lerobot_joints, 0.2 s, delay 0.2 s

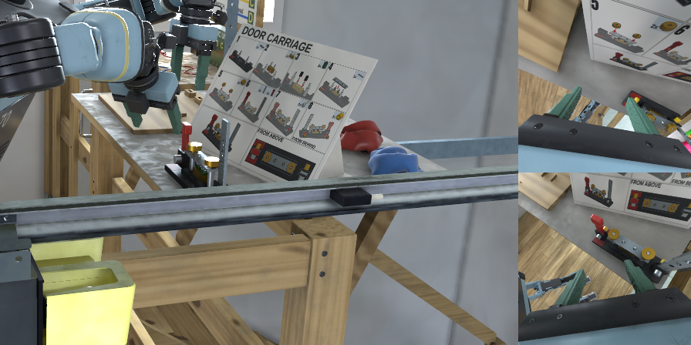R joints 141 45 -101 129 103 -48 -172, 402 -46 135, 15 58 -80, 97 -25 0, 70. L joints 129 53 -79 116 111 -104 -69, 414 229 159, -6 -6 -100, 69 -72 0, 80. Torso joints 412. Base. Camera 674 -1553 555, -5 95 -31, 99 8 8
{"right_j1.pos": 140.9, "right_j2.pos": 45.0, "right_j3.pos": -101.0, "right_j4.pos": 128.9, "right_j5.pos": 103.2, "right_j6.pos": -47.8, "right_j7.pos": -172.3, "right_grip.pos": 64, "left_j1.pos": 128.8, "left_j2.pos": 52.5, "left_j3.pos": -78.5, "left_j4.pos": 115.6, "left_j5.pos": 111.3, "left_j6.pos": -104.1, "left_j7.pos": -68.9, "left_grip.pos": 73, "t1.pos": 411.7, "forward.pos": 0.0, "left.pos": 0.0, "turn_left.pos": 0.0}

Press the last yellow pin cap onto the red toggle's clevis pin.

{"done": true}
